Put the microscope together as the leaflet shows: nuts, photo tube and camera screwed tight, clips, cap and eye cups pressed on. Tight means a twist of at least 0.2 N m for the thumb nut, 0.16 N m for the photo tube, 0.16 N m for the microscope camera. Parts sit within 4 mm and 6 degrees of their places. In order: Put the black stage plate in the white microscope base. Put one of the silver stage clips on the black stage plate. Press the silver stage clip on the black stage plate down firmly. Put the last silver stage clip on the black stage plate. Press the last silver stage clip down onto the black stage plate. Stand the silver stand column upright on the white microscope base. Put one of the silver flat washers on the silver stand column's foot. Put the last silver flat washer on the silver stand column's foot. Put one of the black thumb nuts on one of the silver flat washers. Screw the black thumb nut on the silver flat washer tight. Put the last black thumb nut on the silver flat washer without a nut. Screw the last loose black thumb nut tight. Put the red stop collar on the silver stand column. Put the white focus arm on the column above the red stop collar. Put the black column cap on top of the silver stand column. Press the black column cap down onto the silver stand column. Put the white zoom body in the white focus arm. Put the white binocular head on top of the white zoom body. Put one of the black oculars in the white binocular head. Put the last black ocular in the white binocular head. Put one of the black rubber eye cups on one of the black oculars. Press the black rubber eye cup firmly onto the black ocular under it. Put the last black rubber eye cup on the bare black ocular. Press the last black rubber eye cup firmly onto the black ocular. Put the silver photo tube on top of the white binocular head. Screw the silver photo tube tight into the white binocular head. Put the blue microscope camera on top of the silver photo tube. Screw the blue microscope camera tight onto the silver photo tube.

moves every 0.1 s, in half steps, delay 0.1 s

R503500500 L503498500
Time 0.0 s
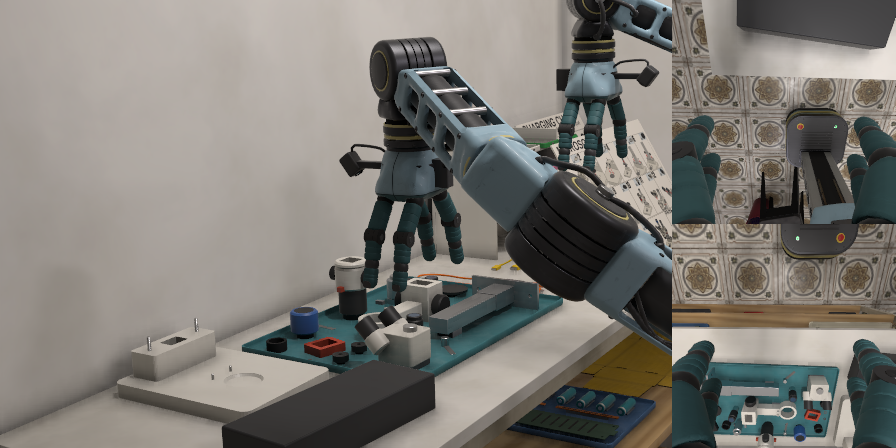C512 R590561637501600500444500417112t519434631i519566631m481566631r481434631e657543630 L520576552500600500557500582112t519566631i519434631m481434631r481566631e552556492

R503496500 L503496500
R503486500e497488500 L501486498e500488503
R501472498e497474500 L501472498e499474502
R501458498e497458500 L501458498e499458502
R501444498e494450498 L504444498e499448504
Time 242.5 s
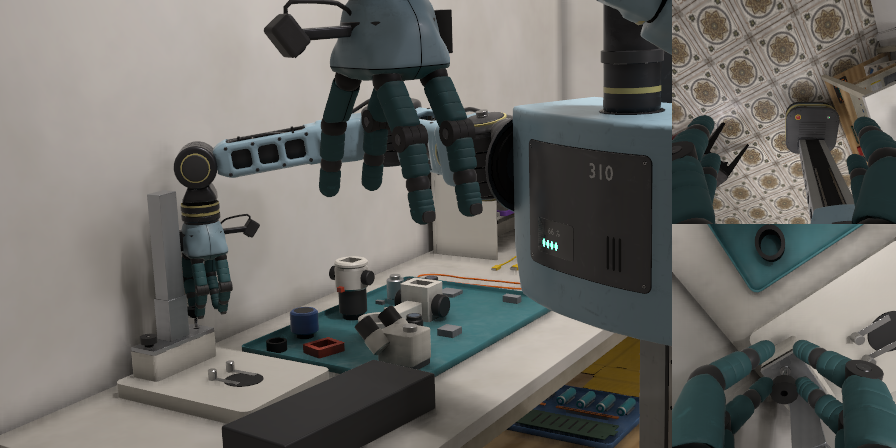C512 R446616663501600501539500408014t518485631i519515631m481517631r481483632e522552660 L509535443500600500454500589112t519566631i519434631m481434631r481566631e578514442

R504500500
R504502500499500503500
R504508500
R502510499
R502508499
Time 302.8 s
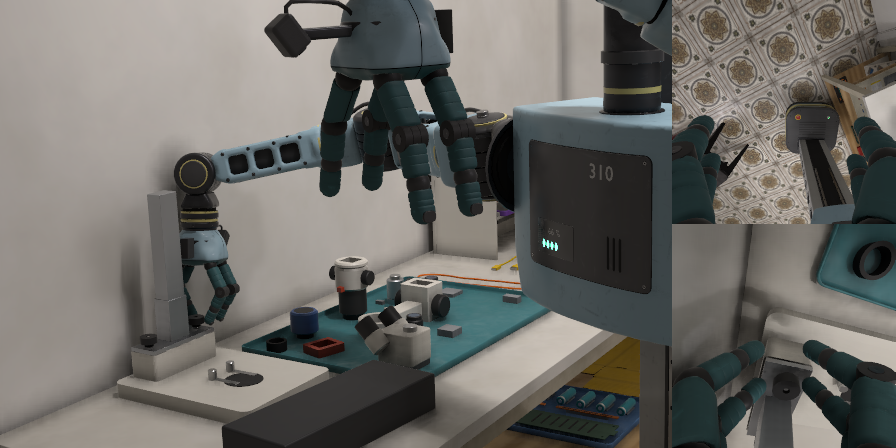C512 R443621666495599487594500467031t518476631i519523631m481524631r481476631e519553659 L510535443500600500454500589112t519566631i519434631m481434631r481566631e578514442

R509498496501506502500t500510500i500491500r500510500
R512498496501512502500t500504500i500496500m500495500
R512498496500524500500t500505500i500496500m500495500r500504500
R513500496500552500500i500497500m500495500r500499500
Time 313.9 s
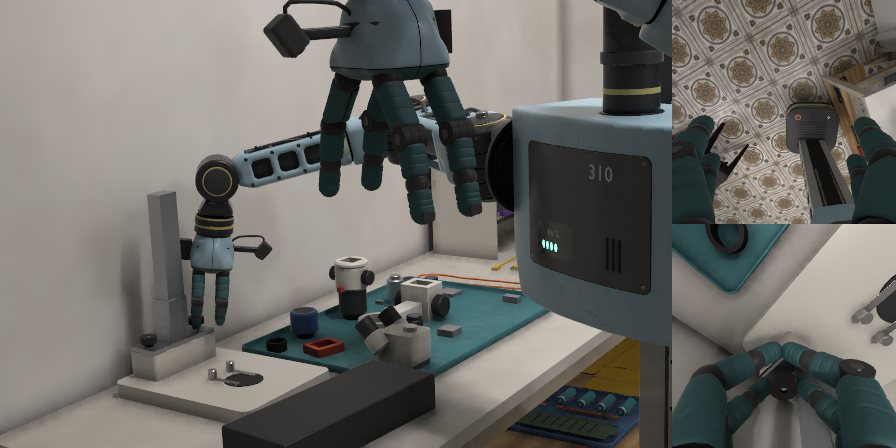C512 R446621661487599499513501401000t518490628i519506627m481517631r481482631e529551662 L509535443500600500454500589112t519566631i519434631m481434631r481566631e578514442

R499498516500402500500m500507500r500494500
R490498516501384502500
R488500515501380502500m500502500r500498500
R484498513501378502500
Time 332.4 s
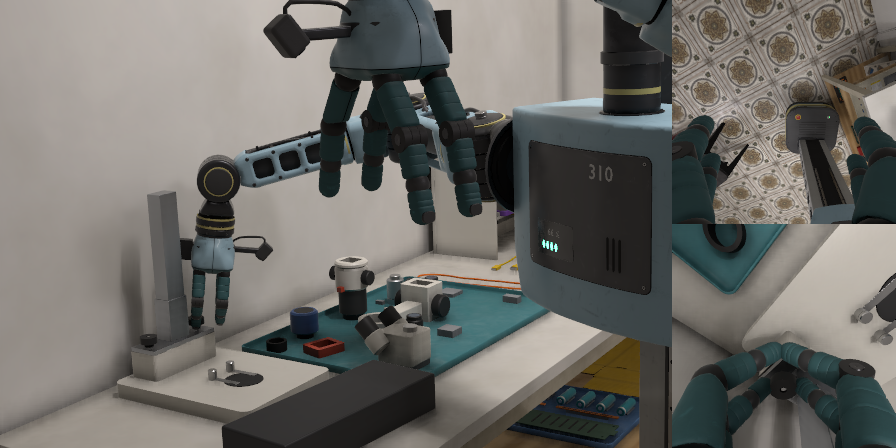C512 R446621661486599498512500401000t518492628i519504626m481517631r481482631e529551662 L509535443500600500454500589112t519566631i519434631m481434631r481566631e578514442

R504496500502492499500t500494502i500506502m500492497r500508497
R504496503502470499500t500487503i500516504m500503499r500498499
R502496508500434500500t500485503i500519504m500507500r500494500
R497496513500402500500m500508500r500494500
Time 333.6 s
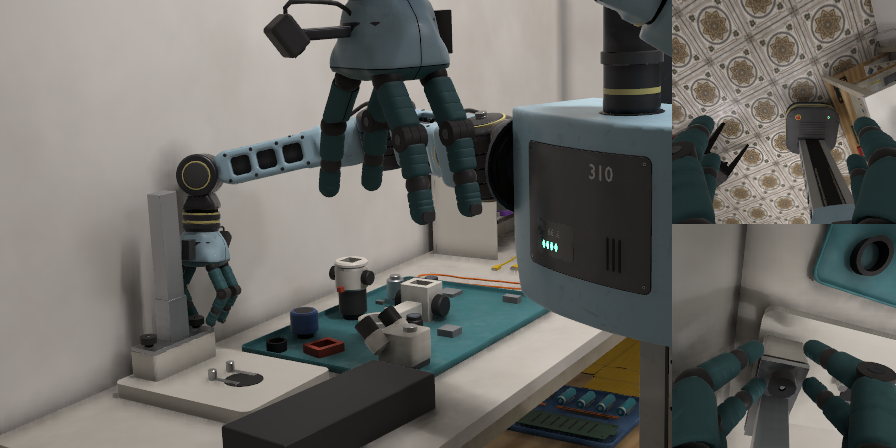C512 R443621665495599488594501466032t518476631i519524631m481524631r481476631e520553659 L509535443500600500454500589112t519566631i519434631m481434631r481566631e578514442

hold
R503498501500502500500t500505500i500495500m500495500r500506500
R502498504500504500500t500510500m500490500r500510500
R504498503500512500500t500505500i500495500r500505500
R504498500500522500500t500505500i500495500m500496500r500499500
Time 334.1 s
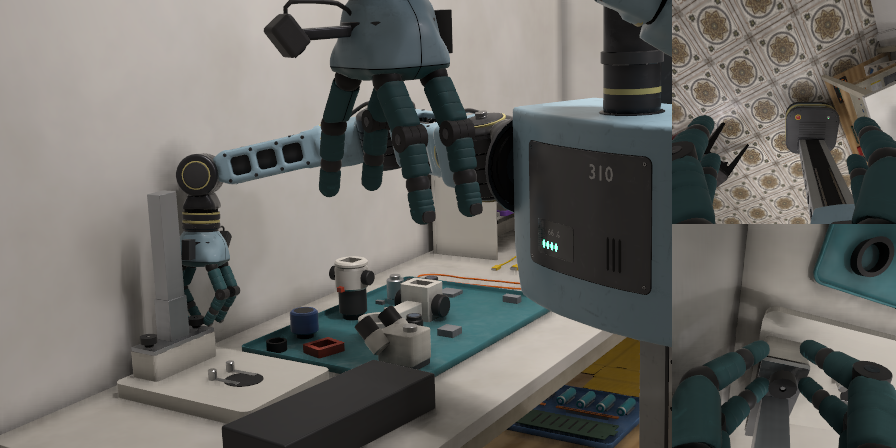C512 R443621665495599488594501465022t518482631i519520631m481519631r481480632e520553659 L509535443500600500454500589112t519566631i519434631m481434631r481566631e578514442

R510498497500552500500t500503500i500495500m500501500e519502511
R513498491500582500500t500501500i500499500m500497499r500503499e531500513
R516498487500606500500t500505498i500492497m500489496r500513496e536498513
R516498483498616501500t500510495i500483492m500478491r500522491e536494513
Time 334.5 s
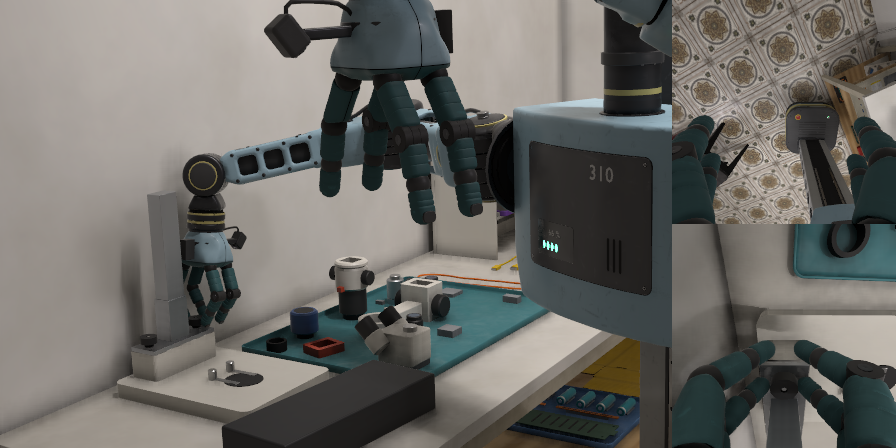C512 R444621665491599490578501437015t518485631i519516631m481519631r481480631e523553660 L509535443500600500454500589112t519566631i519434631m481434631r481566631e578514442

R512496480498618501500t500515493i500476488m500472487r500527488e527494509
R510496479498612501500t500511495i500483491m500473487
R508496485498580501500t500506497i500490495m500475488r500524489
R504496491498544501500t500505498i500492496m500477490r500523490
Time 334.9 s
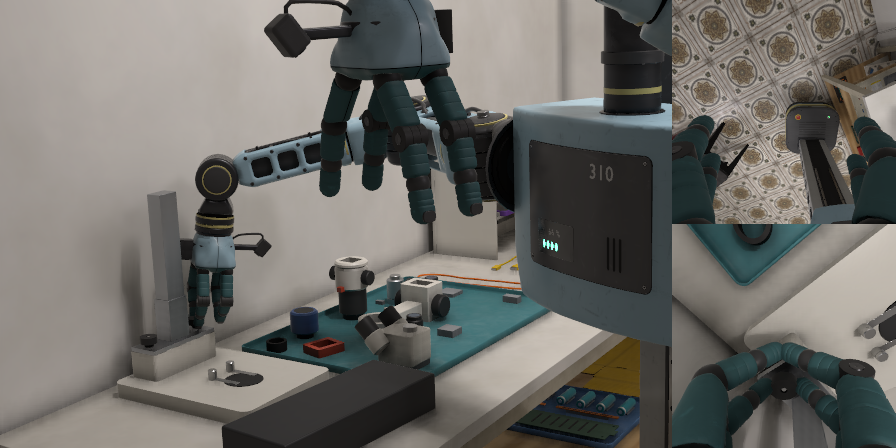C512 R446621662487599498524501403000t518493627i519504626m481517631r481483631e528552662 L509535443500600500454500589112t519566631i519434631m481434631r481566631e578514442

Rt500504499i500493497m500478491r500521491
Rt500503498i500494497m500479491
Rt500503499i500495498m500480492r500519492
Rt500502499i500496498m500481492r500518493
Rt500501500i500498499m500483493r500516494
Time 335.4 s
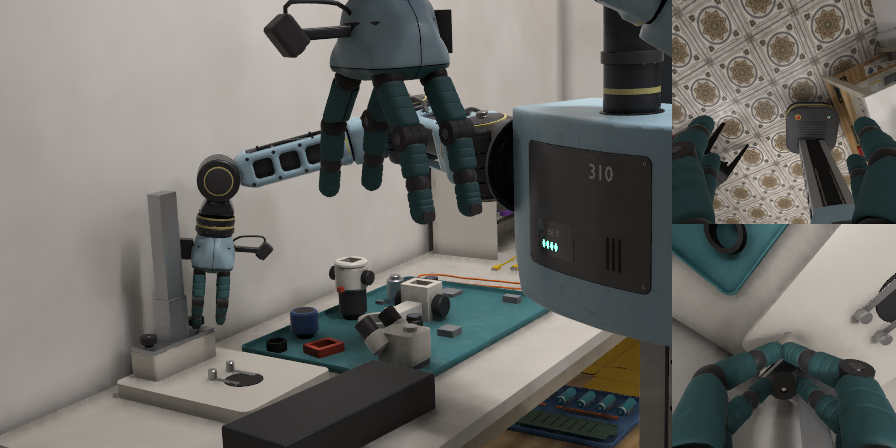C512 R446621661487599499512500401000t518492628i519505626m481517631r481482631e529551662 L509535443500600500454500589112t519566631i519434631m481434631r481566631e578514442

R504498500500498500500t500494501i500506502m500492497r500507497
R503498501501492502500t500487503i500516504m500503500r500497500
R504498503501484502500t500485503i500518504m500507500r500494500
R502498508500458500500m500507500r500494500
R497500513500424500500
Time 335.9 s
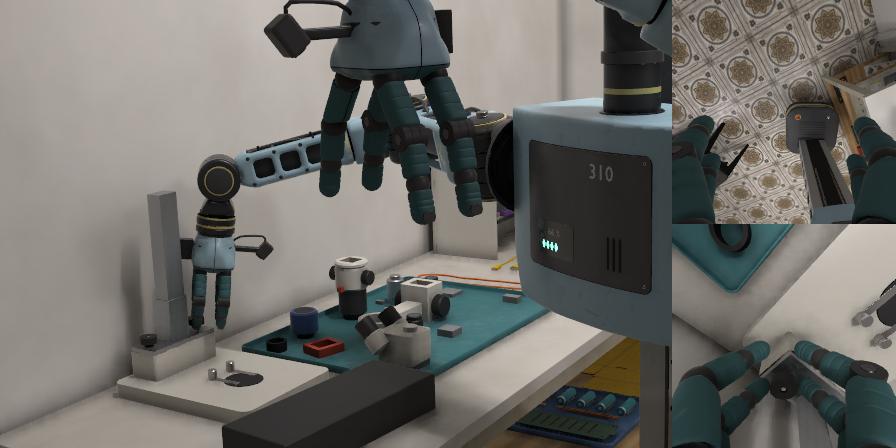C512 R446621661486599498518500402024t518479631i519519630m481521631r481478631e529551663 L509535443500600500454500589112t519566631i519434631m481434631r481566631e578514442

R493500517500394500500m500502500r500498500
R488500517501378502500
R489498514501394502500
R495498507501432502500
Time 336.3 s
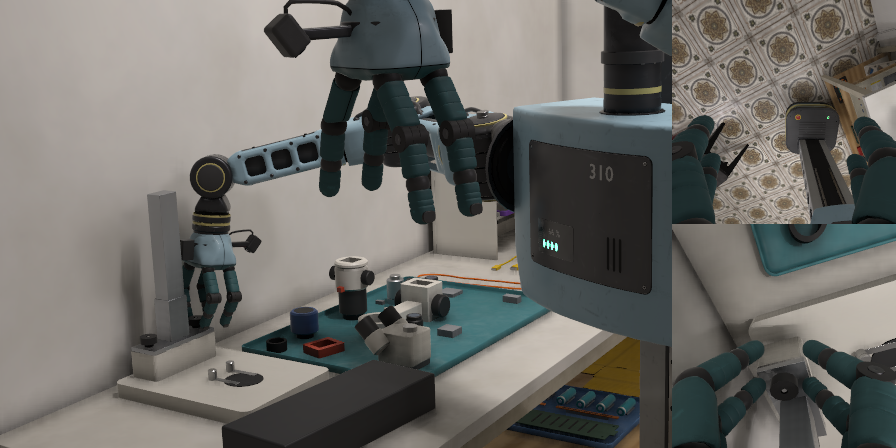C512 R445621664490599491569500427031t518476631i519523631m481524631r481476631e526552662 L509535443500600500454500589112t519566631i519434631m481434631r481566631e578514442

hold
hold
hold
hold
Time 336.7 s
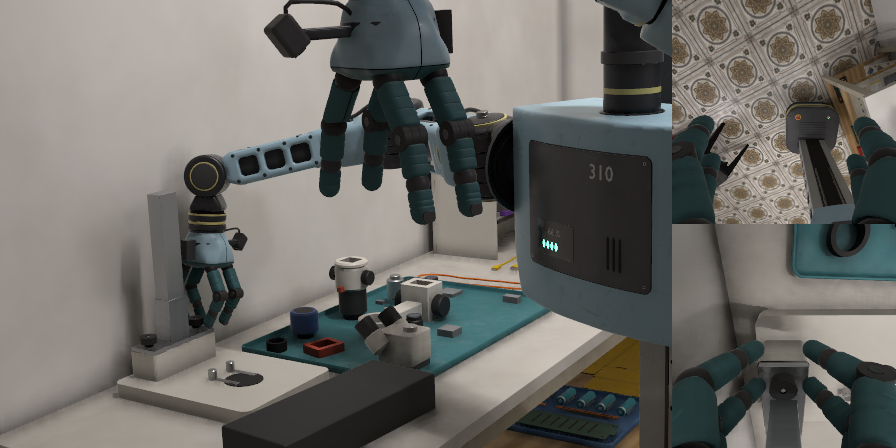C512 R444621665492599489582501443031t518476631i519523631m481524631r481476631e523553661 L510535443500600500454500589112t519566631i519434631m481434631r481566631e578514442

R500496500t500505500i500495500m500494500r500505500
R500494500i500491500m500490500r500510500
R500494500t500505500i500496500m500495500
Rt500505500i500496500m500495500r500504500
Rt500505500i500497500m500500499r500499500
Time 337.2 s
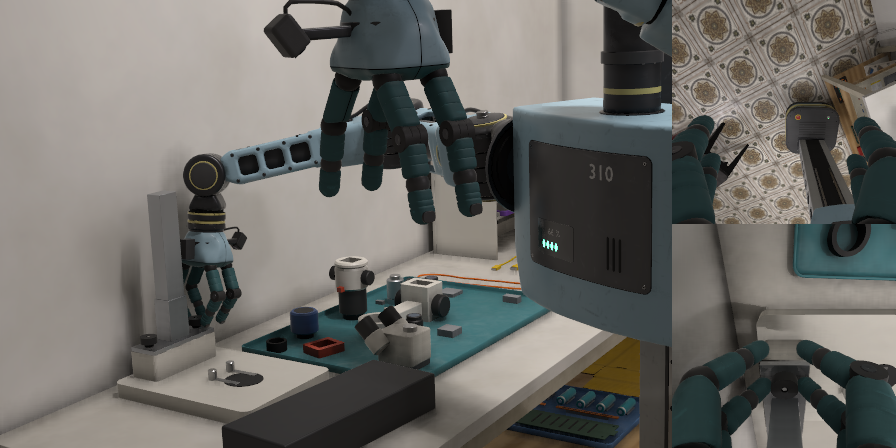C512 R444621665492599489582501443021t518481631i519517631m481519632r481482631e523553661 L509535443500600500454500589112t519566631i519434631m481434631r481566631e578514442

Rt500505498i500491497m500489496r500510496
Rt500511494i500480491m500477490r500522490
Rt500516491i500474485m500468484r500531484
Rt500512494i500481489m500470485r500528486
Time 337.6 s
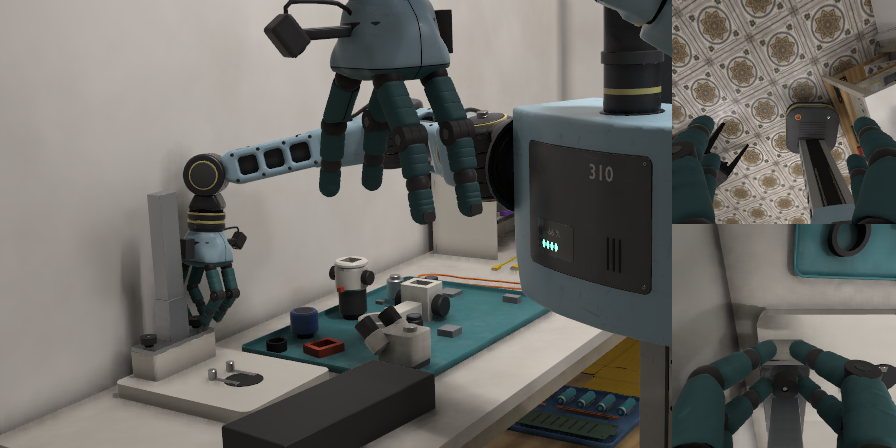C512 R444621665492599489582501443005t518488629i519509628m481518631r481483631e523553660 L509535443500600500454500589112t519566631i519434631m481434631r481566631e578514442

Rt500507497i500488494m500471486
R504496500502506499500i500489494
R506496499502516499500m500472486r500527487
R509496496500542500500r500526487
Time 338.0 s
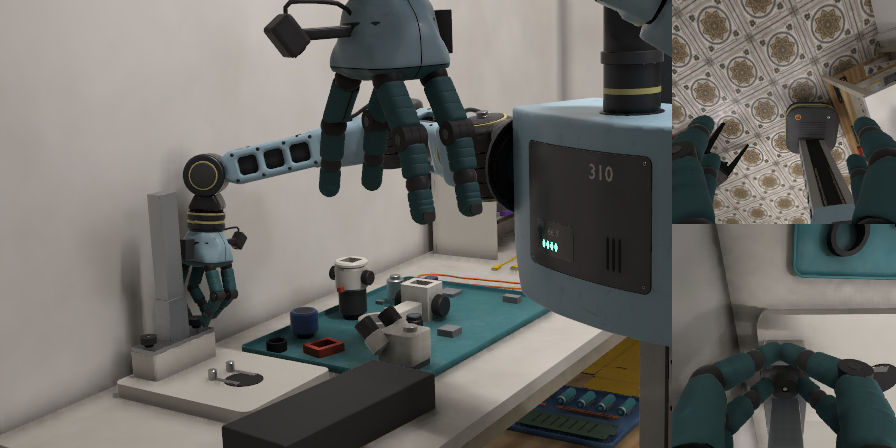C512 R444621665492599490581501442000t519492627i519503625m481518631r481484630e523553660 L509535443500600500454500589112t519566631i519434631m481434631r481566631e578514442

R513496489500578500500i500490494
R515496486500608500500m500473487e528496511
R513496482500624500500i500490495e524498508
R510498484498606501500t500506497r500525488
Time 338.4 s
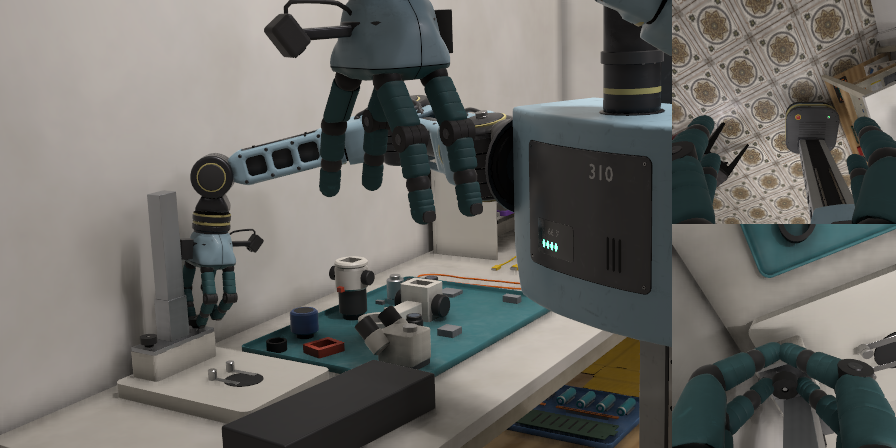C512 R445621663489599495548501412000t519492627i519503625m481518631r481484630e527552662 L509535443500600500454500589112t519566631i519434631m481434631r481566631e578514442

R505498488498568501500
hold
hold
hold
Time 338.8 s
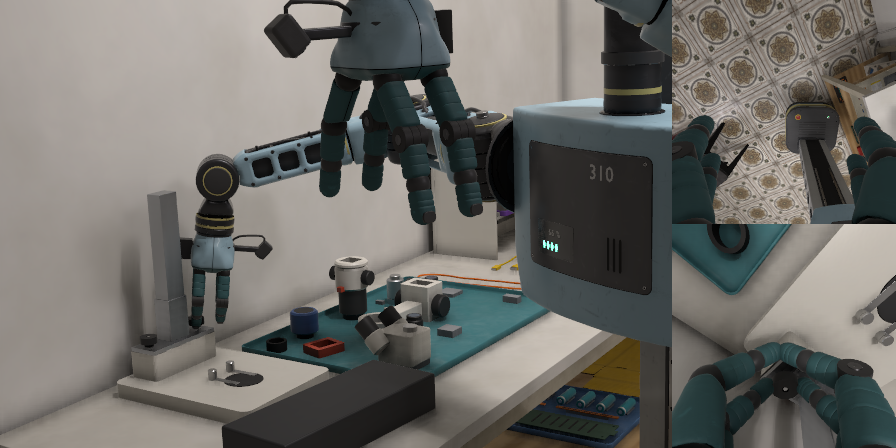C512 R446621661487599499512500401000t519492627i519503626m481518631r481484630e529551662 L509535443500600500454500589112t519566631i519434631m481434631r481566631e578514442

Rt500506498i500491495
Rm500474488
R503496501501496502500t500501500i500498499m500481492r500517493
R504496500501494502500t500492502i500511503m500495497r500503498
R505496502501486502500t500485503i500520505m500505500r500493500
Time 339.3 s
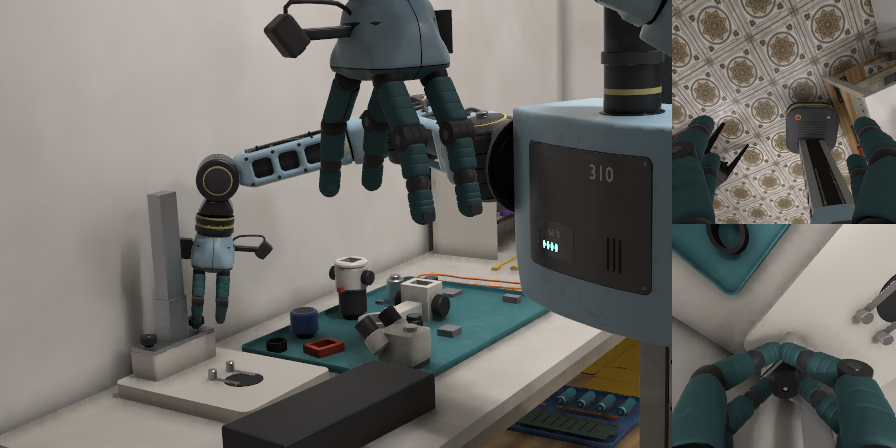C512 R446621661487599499512500401000t518491628i519504626m481518631r481484631e529551662 L509535443500600500454500589112t519566631i519434631m481434631r481566631e578514442

R504496503498474501500t500486503i500519505m500506500r500492501
R500496509500440500500i500513503m500506500r500492501
R496496513500408500500m500503500r500496500
R490498516500384500500r500499500
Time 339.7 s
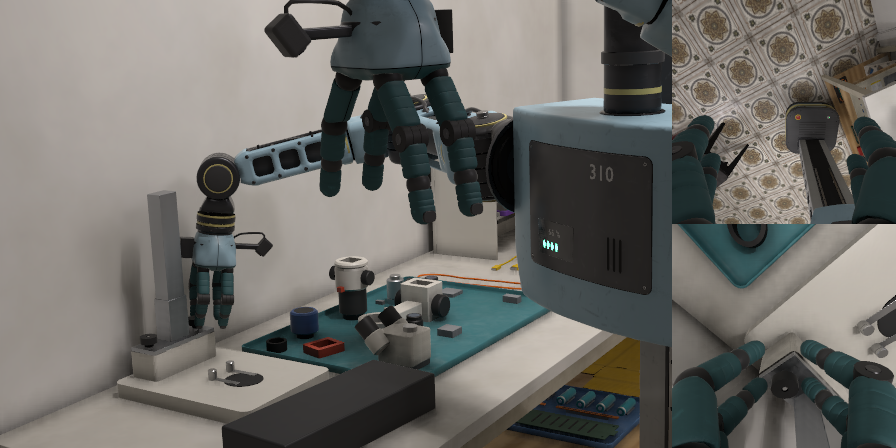C512 R446621662487599496533500406030t518476631i519522631m481524631r481476631e529551662 L510535443500600500454500589112t519566631i519434631m481434631r481566631e578514442

R490498516500382500500
R492498511501412502500m500499500
hold
R500498500501482502500
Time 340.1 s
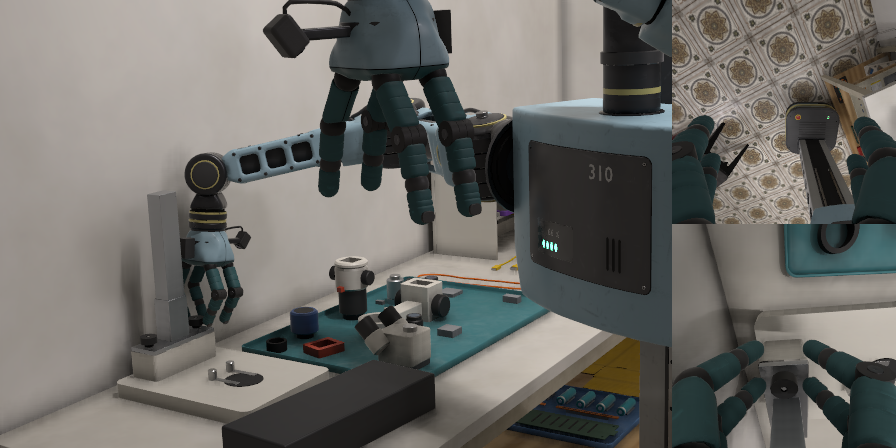C512 R444621665492599489580500441032t518476631i519524631m481524631r481476631e524552661 L509535443500600500454500589112t519566631i519434631m481434631r481566631e578514442

R504498498
hold
hold
R502500499t500510500i500495500m500490500r500510500
R499500498
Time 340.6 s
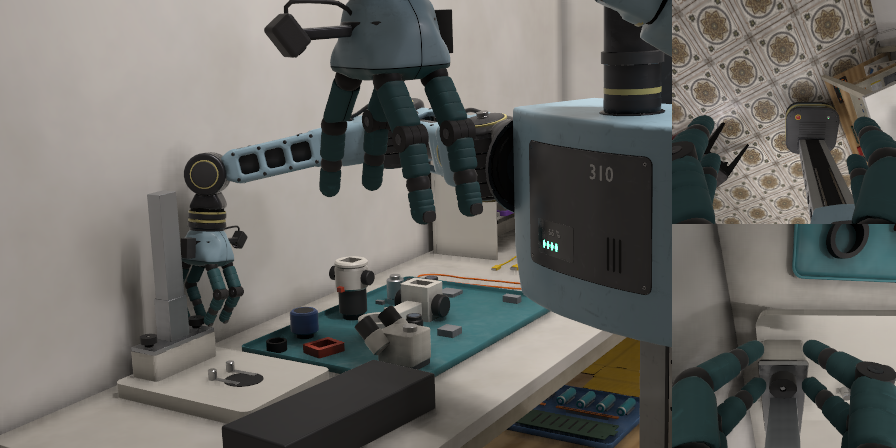C512 R444621665492599489583501444032t518476631i519524631m481524631r481476631e524552661 L509535443500600500454500589112t519566631i519434631m481434631r481566631e578514442

Rt500505500i500495500m500495500r500505500
R501500497t500503500i500495500m500501500r500499500
Ri500495500
R502500499t500503499i500496499m500494498r500507498
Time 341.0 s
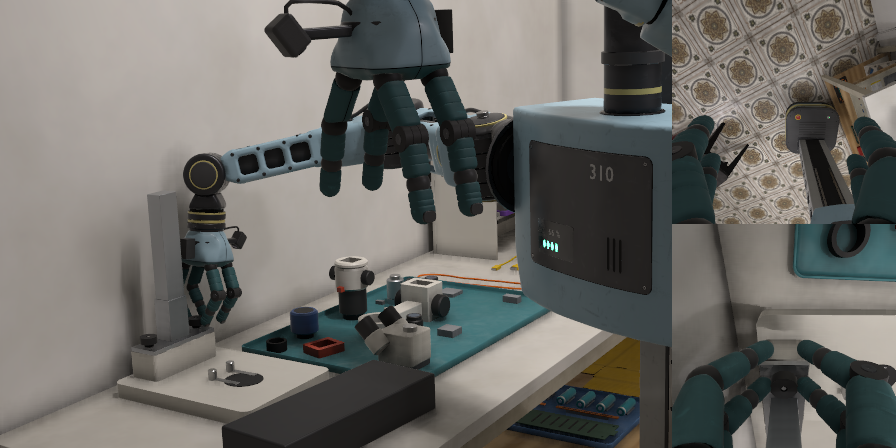C512 R444621665492599489583501444018t518484631i519518631m481519631r481481632e523553660 L510535443500600500454500589112t519566631i519434631m481434631r481566631e578514442

Rt500507497i500489496m500485495r500516495
Rt500512494i500482491m500477490r500524490
Rt500511495i500483492m500476490r500524490
Rt500506497i500491495m500478490r500522490
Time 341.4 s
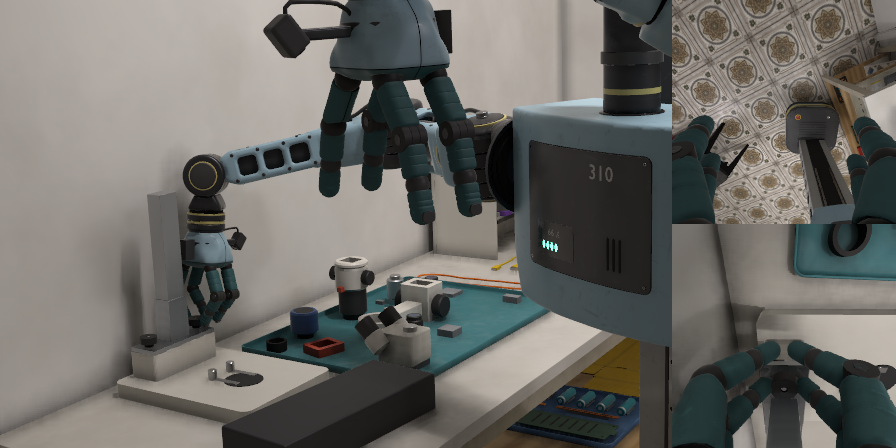C512 R444621665492599489583501444000t518492628i519508628m481518631r481483631e523553660 L509535443500600500454500589112t519566631i519434631m481434631r481566631e578514442

R505498497500506500500t500503499i500495498m500480492r500520492
R509498496500518500500t500502499i500496498m500481492r500519492
R514498493500544500500t500502500i500497499m500482493r500518493
R516498487500580500500t500501500i500498499m500483494r500517493e526500512
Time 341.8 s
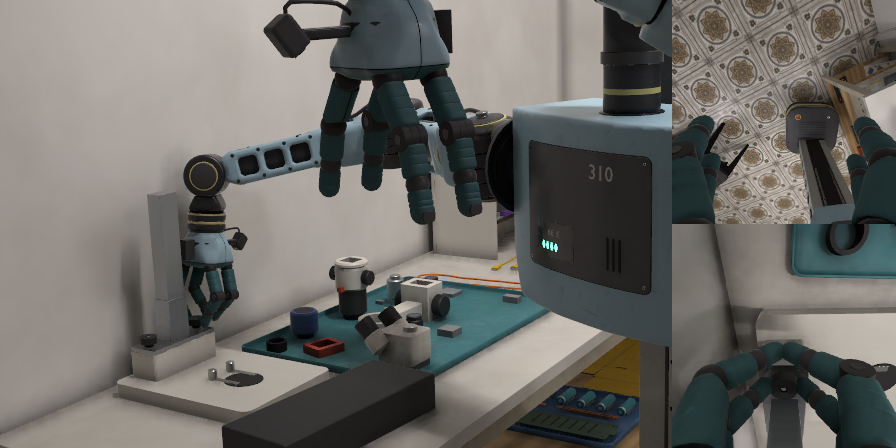C512 R444621665492599489581501441000t518493627i519505627m481517631r481483631e524552661 L509535443500600500454500589112t519566631i519434631m481434631r481566631e578514442

R518498482499608498500m500484494
R516498479497624499500t500501500i500499499m500486495r500516494
R513498482498606501500t500501500i500500499m500487495r500516494
R510498488498568501500t500499500i500500499r500515495
